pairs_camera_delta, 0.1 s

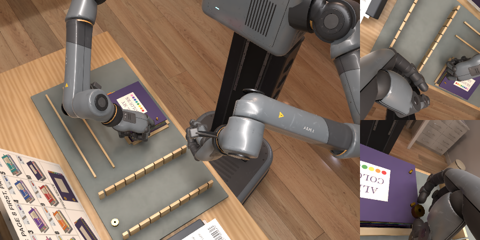R -132 44 1225, -4 55 83, 99 -7 10, 14, tips 17 25 108, 26 68 109, 6 44 75, -13 40 67. L 32 20 995, -32 -55 77, 11 -83 -54, 5, tips 17 -36 124, 24 -58 124, 6 -58 124, -14 -58 121. Camera 1091, 6 -56 -83

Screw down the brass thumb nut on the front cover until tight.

R: position x=+0 y=+0 z=+0 rotation rx=-0.1 ry=+0.0 rz=+0.2 grip=-5 thumb thumb_x=+0 thumb_y=+5 thumb_z=+0 index index_x=-1 index_y=-5 index_z=+0 middle middle_x=+0 middle_y=+0 middle_z=+0 ring ring_x=+0 ring_y=+0 ring_z=+0 | L: position x=+0 y=+0 z=+0 thumb thumb_x=+1 thumb_y=-1 thumb_z=+0 index index_x=+0 index_y=+1 index_z=+0 middle middle_x=+0 middle_y=+0 middle_z=+0 ring ring_x=+0 ring_y=+0 ring_z=+0
